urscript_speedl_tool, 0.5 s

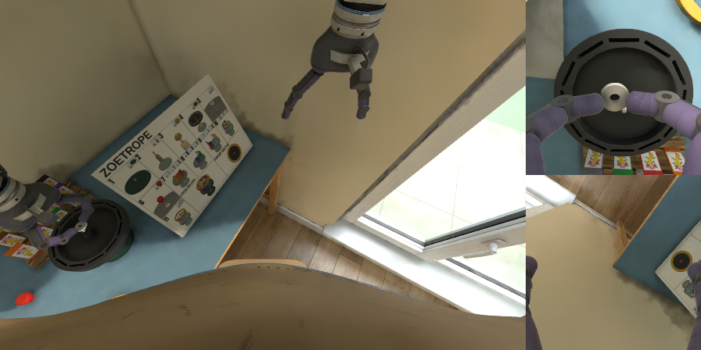R 119 285 307, 0 100 0, -100 0 0, 126, tips 0 -74 146, 0 74 147. L -421 475 139, 12 99 -4, -38 1 -93, 16, tips 0 18 130, 0 -15 131. Base. Camera 1389, 0 86 50, 100 0 0

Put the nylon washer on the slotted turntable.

speedl(in_tool([-0.002, 0.000, 0.001, 0.00, 0.00, 0.00]), a=5) # right
rq_move(0) # right
set_thumb([0.000, 0.000, 0.000]) # right
set_index([0.000, 0.000, 0.000]) # right
speedl(in_tool([-0.079, 0.016, 0.079, 0.02, 0.01, -0.11]), a=5) # left
rq_move(252) # left
set_thumb([0.000, 0.000, 0.000]) # left
set_index([0.000, 0.000, 0.000]) # left
set_base([0.000, 0.000, 0.000])
